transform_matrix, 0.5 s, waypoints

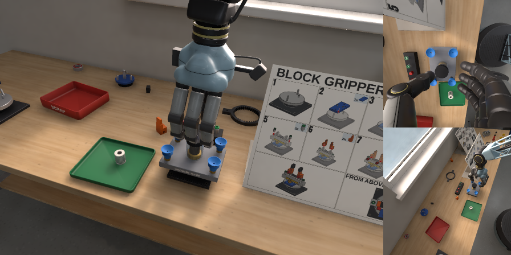R 683 -11 170, 0 0 -100, -100 6 0, 56, tips 0 -41 176, 30 38 178, 0 38 178, -30 38 178. Camera 283 -93 473, 77 19 -61, 29 -96 6
matrix: -0.055 -0.998 0.001 0.683 -0.998 0.055 0.003 -0.011 -0.003 0.000 -1.000 0.170; gripper: 0.056; thumb: 0.000 -0.041 0.176; index: 0.030 0.038 0.178; middle: 0.000 0.038 0.178; ring: -0.030 0.038 0.178

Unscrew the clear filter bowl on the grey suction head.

matrix: -0.052 -0.999 0.001 0.700 -0.999 0.052 0.003 0.001 -0.003 0.000 -1.000 0.135; index: 0.030 0.039 0.178; middle: 0.000 0.039 0.178; ring: -0.030 0.039 0.178
